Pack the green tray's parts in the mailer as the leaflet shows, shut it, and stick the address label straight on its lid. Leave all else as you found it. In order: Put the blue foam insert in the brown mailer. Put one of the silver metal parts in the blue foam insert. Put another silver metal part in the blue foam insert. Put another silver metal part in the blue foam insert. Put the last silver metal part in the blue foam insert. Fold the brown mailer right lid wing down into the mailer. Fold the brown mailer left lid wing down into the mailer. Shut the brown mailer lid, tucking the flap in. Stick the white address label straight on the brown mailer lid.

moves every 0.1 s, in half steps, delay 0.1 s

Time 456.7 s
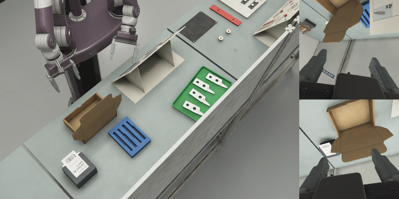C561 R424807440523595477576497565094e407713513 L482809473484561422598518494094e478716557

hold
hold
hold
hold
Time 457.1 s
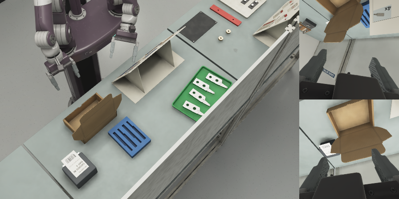C561 R423806442523594476576498565094e408713512 L481808474484561422598518494094e478716556

hold
hold
R524500490500490502460
R550502472500480506460
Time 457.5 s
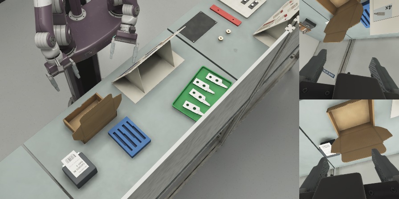C561 R424806441523595477576498565094e408713512 L481809474484561422598518494094e478716556

R574504457500472508460
R590506449502466508500
R596512447502462508500
R598518449500462506460
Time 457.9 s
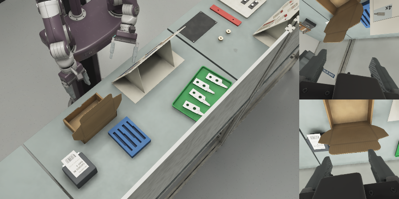C561 R440808431520596483559501581064e409712497 L481809474484561422598518494094e478716556

R596524453500462506464
R594530455500462506500
R594536455500462506500
R592542457500462508500
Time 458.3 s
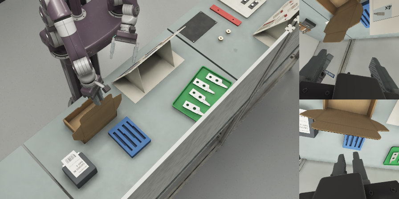C561 R461814421518598490534503594018e420716478 L482809474484561422598518494094e478716556

R586550461498462508500
R578558465498462506500
R564568470500464506500
R550576476500462508500
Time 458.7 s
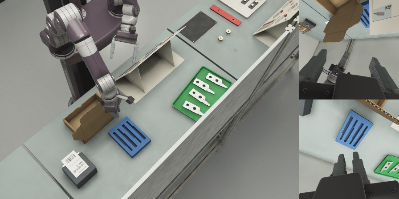C561 R479825412513599495506504600018e435727462 L482809474484561422598518494094e478716556

R536584482500462508500
R524590488500462508500
R514598492498462508500
R506604494498462508500
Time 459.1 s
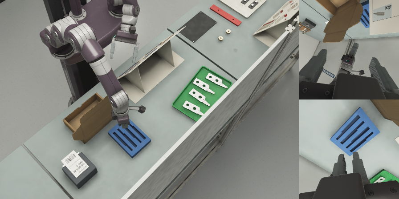C561 R486844408506600499478502598018e447741451 L482809474484561422598518494094e478716557

R502606498500462508500
R500598498500460508500
R500560500498452504500
R500520502498438500500
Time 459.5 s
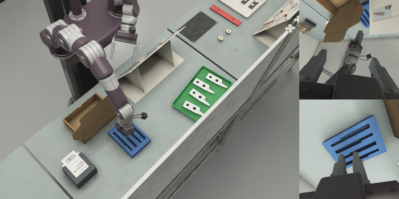C561 R486866408500600501450499587018e454757444 L482809474484561422598518494094e478716557

R498500502498418500500
R498498502498402500500
R498498502500396500500
R500498502500394500500
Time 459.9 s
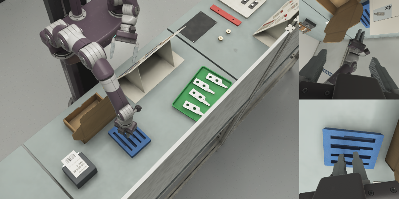C561 R486867408500600500408500539018e455759444 L482809474484561422598518494094e478716557

R500498500500394500500
R500498502500394500500
R498498502498394500500
R498502502498402500500
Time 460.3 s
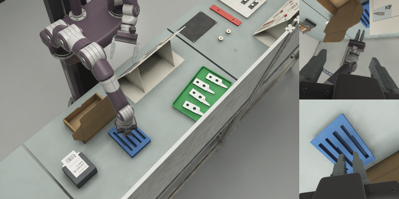C561 R487867408500600500408500461018e455759444 L482809474484561422598518494094e478716557

R498528502500438500500
R500550502
R500538502
hold
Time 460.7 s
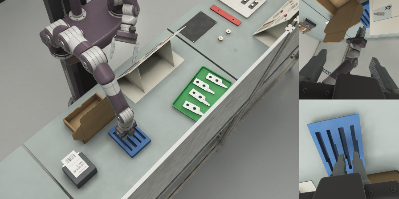C561 R487874408500600501429501430018e456764443 L482809474484561422598518494094e478716557

hold
hold
hold
hold
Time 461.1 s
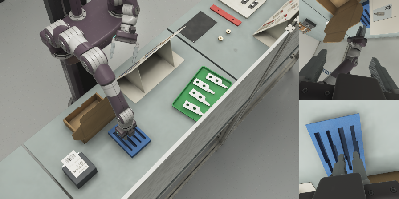C561 R486874408500600500429501430018e456765442 L482809474484561422598518494094e478716557

R498498502
R498496502
hold
hold
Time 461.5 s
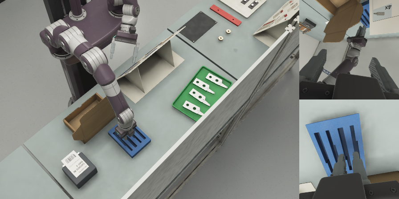C561 R486874408500600500429501430018e456764442 L482809474484561422598518494094e478716556

hold
R498512502
R494528504
R490540504
R490544504
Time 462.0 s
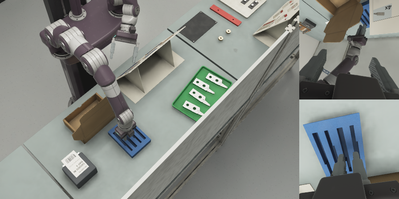C561 R486877408500600501429501430018e456767442 L482809474484561422598518494094e478716557

R494540504
R496534502
R498530502
R500526502
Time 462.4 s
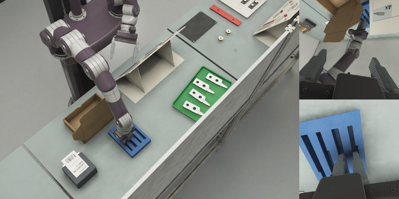C561 R484886408500600501429501430018e457773440 L482809474484561422598518494094e478716557

R498518502
R500506500
hold
hold
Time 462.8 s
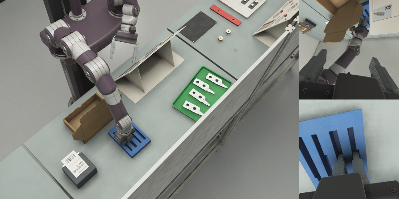C561 R484891408500600501429501430018e457777439 L482809474484561422598518494094e478716556

hold
R500496502
R500496502
R500496502
hold
